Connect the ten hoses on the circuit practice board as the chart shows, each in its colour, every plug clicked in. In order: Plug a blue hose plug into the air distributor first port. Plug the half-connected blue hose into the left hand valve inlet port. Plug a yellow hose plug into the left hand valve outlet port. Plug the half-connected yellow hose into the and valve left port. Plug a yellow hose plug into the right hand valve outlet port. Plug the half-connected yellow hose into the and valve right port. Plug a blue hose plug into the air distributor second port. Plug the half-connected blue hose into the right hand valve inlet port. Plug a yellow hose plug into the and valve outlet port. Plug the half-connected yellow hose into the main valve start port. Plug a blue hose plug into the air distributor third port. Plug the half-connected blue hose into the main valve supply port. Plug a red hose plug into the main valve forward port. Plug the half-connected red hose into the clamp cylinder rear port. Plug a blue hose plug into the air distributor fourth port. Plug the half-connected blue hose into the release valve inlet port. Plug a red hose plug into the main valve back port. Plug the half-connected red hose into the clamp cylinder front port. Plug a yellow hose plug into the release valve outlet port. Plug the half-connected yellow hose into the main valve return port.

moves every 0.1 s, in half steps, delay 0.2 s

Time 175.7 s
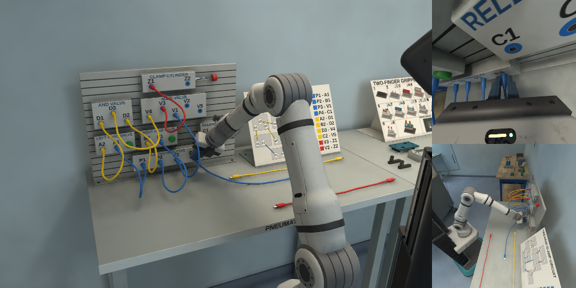C522 R482635558445570546583544534012e544549456

R497500511
R498500507502502501515
hold
hold
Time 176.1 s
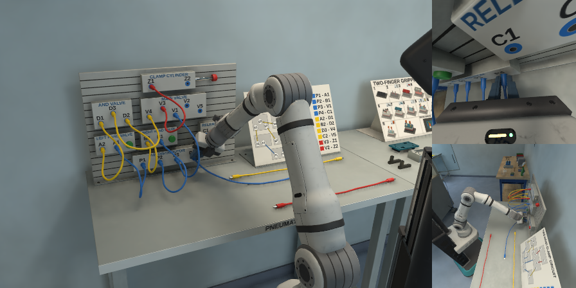C522 R482635558445569546583544534012e544549456

R499500498
R503498497
R514488492500502500500
R531474485499504498500
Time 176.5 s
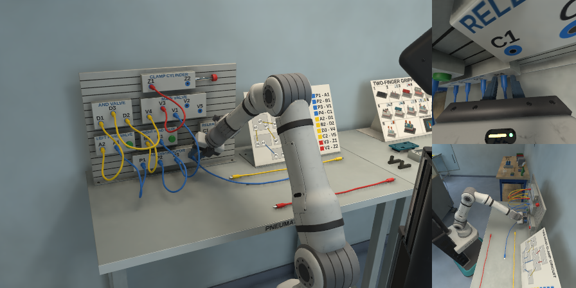C522 R482635559445569547583544533027e544549456

R551464475496510495500
R570464470492518492500
R592466466488530489500
R612468462486538487500
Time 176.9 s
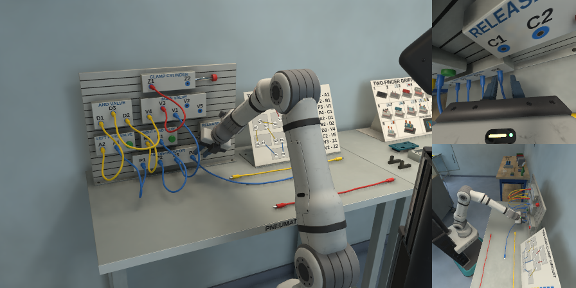C522 R490629555449571549586542528027e548545450

R616470463484546486500
R616474463482552486500
R616476461484556488500
R619478456484560488500
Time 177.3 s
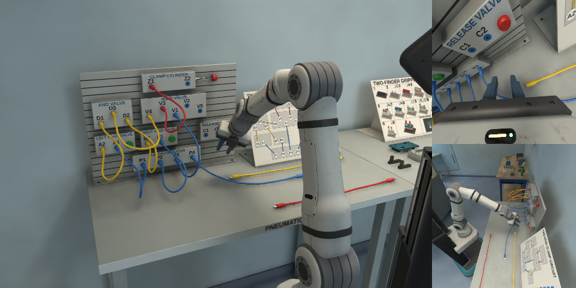C522 R512622547470580552593536498027e554539437

R617476457486564487500
R612476456486566487500
R604478456488568487500
R596480458488568487500
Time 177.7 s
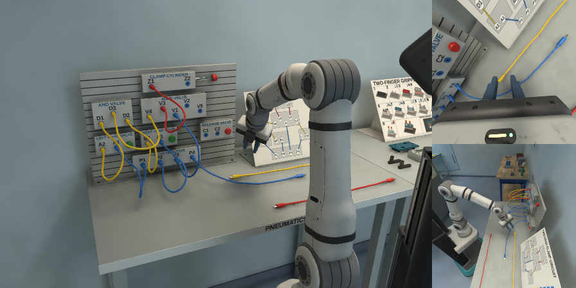C522 R537618538499587550585527455027e559536425

R588482465486568487500
R584484466487566489500
R578488467487562489500
R568490468487558491500
